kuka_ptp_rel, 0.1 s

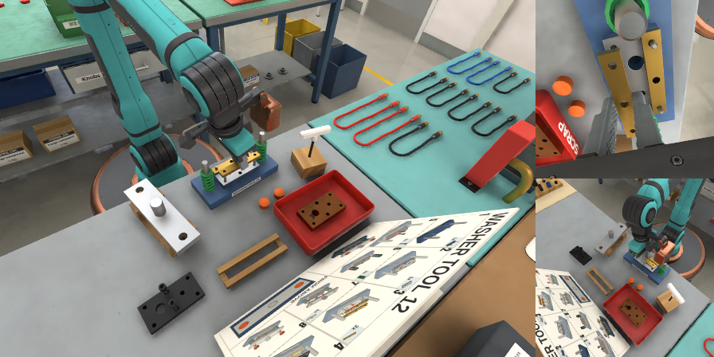R joints -12 -14 117 13 77 -89, 490 141 85, -3 22 -97, -99 -14 0, 18. Camera 892 -63 575, -51 37 -77, 52 85 6

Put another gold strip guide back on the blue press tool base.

PTP_REL {A1 0.04, A2 0.04, A3 0.08, A4 0.01, A5 -0.11, A6 -0.07}
GRIP(0.0)
